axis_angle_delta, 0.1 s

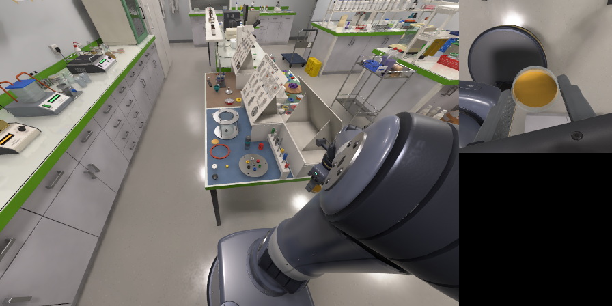R 260 -196 255, 0 0 -100, 32 -95 0, 53. Base. Head -6 49. Camera 18 146 751, 65 -7 -75, -11 -99 0

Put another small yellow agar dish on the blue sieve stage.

position: 0.0 -0.1 0.0; rotation: 1.00 0.02 0.09 0.1; gripper: 4.9
base: 0.0 5.2 0.0
